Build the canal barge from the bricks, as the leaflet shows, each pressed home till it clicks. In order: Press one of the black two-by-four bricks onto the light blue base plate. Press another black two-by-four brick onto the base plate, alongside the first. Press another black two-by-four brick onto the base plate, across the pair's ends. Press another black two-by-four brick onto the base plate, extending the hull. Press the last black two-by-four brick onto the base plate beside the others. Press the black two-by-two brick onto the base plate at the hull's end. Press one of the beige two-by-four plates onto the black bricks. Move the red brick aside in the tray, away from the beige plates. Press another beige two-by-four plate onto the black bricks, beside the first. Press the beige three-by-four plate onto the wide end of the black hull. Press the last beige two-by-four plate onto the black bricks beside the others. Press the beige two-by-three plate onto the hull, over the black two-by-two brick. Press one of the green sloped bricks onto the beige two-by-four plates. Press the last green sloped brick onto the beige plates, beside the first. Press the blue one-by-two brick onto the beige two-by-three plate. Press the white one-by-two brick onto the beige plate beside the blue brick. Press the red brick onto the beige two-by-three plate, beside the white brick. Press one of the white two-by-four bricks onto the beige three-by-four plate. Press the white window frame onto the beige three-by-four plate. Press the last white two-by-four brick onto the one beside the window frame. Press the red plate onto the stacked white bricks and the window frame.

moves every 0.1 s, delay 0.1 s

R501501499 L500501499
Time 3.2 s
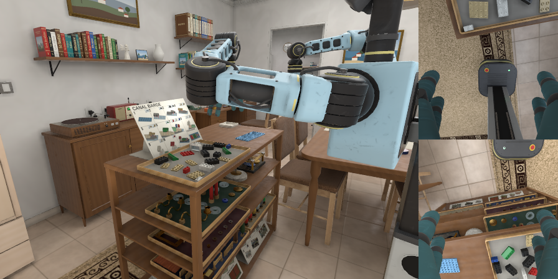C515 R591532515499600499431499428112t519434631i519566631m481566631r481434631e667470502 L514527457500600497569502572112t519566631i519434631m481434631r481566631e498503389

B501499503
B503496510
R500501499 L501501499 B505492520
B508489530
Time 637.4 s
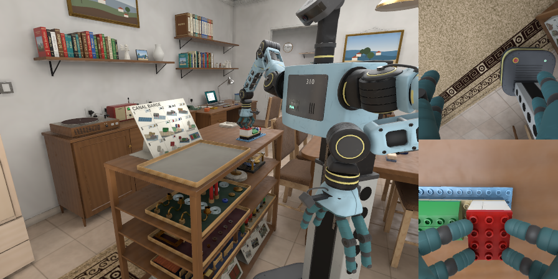C515 R557585615502600497437498422031t519477608i519524608m481523608r481477608e574471567 L566583357503600498471502596112t519566631i519434631m481434631r481566631e633509335

R499493497
R499491498t500499501m500501501r500499501
R499493498i500501501m500502501r500499501
Rt500499501r500498501
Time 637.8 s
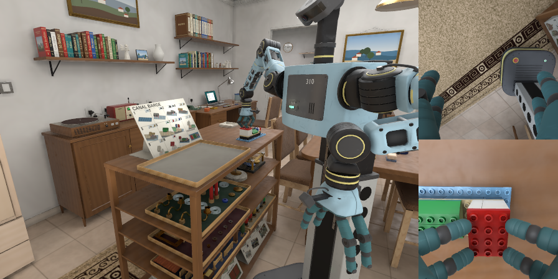C515 R557584615502600497437499422032t519476609i519524609m481524609r481476608e574470566 L567583357503600499471502596112t519566631i519434631m481434631r481566631e633509335

Rt500499501
Rr500499501
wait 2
R499497498
R498493498
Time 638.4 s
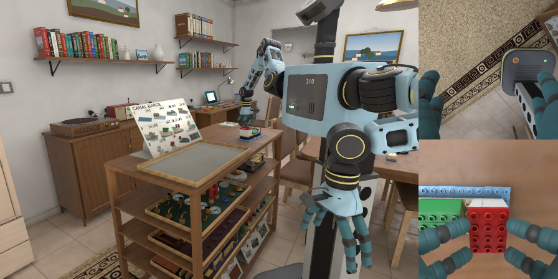C515 R557583615502600497437498422034t519475610i519525609m481525609r481474610e574469566 L567583357503600498471502596112t519566631i519434631m481434631r481566631e633509335

R495485496
R492479493
R485473487500499500500
R478470482500498500500t500496503i500504504m500504504r500497503
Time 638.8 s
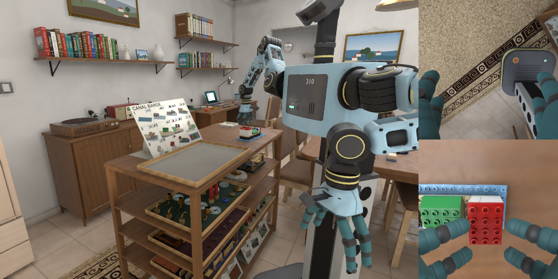C515 R555578614502600497437499422034t519475610i519525609m481525609r481474610e574467564 L567583357503600498471502596112t519566631i519434631m481434631r481566631e633509335

R472470478500496500500t500494504i500506505m500506505r500495504
R470474474499494500500t500496503i500504503m500504503r500497503e507491490
R472481473497493501500t500488513i500513514m500513514r500487514e543512506
R478486481499495501500t500491512e570536519
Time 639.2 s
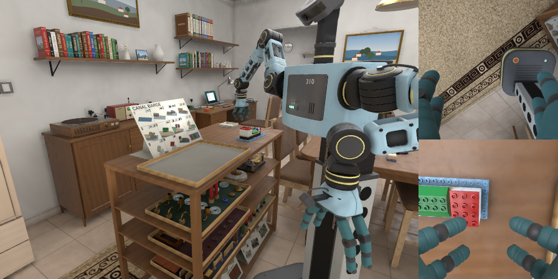C515 R547569607502600497441499420043t519470614i519530614m481530614r481471614e573461558 L566583357503600498471502596112t519566631i519434631m481434631r481566631e633509335

R483490489501496501500r500490510e570545523
R486492493t500496503i500504504m500504504e547539518
R485493491502497500500t500496504i500503505m500503505r500497505
R479491485501496500500t500491505i500509505m500509505r500491505
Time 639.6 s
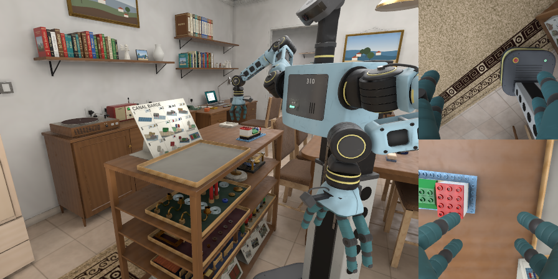C515 R542565603501600497445498417066t519459626i519541627m481541627r481459626e593471563 L567583357503600498471502596112t519566631i519434631m481434631r481566631e633509335

R472488478501494500500t500496505i500503505m500503505r500496505
R467487474501493501500t500488503i500513503m500513503r500487503
R464487472501492501500t500497501i500501501m500501501r500499501e491501505
R465489472500492501500t500489500i500511500m500511500r500489500
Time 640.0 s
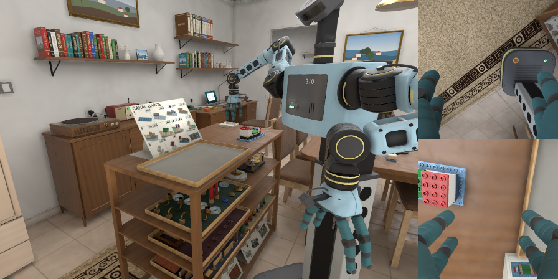C515 R534561597501600498450499414084t519450631i519550631m481550632r481450631e591470563 L566583357503600498471502596112t519566631i519434631m481434631r481566631e633509335

R468490475500492501500t500491500r500493500
R475493479500494501500t500488501i500515500m500515500r500485500
R482495485500495501500t500491500
R489497490
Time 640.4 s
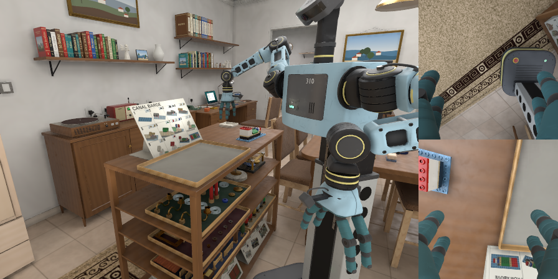C515 R525558590501600499457499410107t519438632i519561632m481561632r481439631e587470564 L566583357503600498471502596112t519566631i519434631m481434631r481566631e633509335

hold
hold
hold
hold
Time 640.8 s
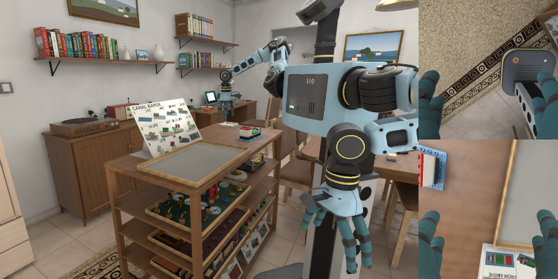C515 R523558589500600498459499409112t519434631i519566631m481566631r481434631e586469564 L567583357503600498471502596112t519566631i519434631m481434631r481566631e633509335

hold
hold
hold
hold
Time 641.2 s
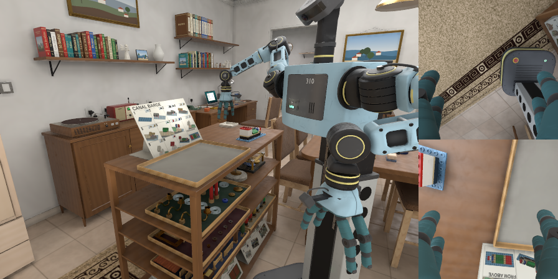C515 R523558589500600498459498409112t519434631i519566631m481566631r481434631e586470564 L567583357503600498471502596112t519566631i519434631m481434631r481566631e633509335

hold
hold
hold
hold
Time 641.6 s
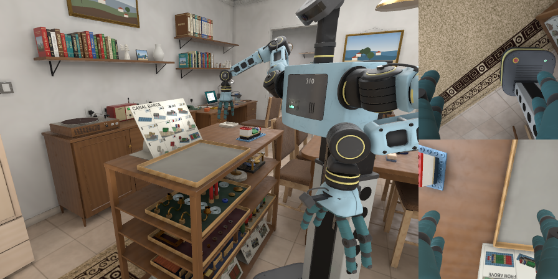C515 R523558589500600498459498409112t519434631i519566631m481566631r481434631e586470564 L567583357503600498471502596112t519566631i519434631m481434631r481566631e633509335

done
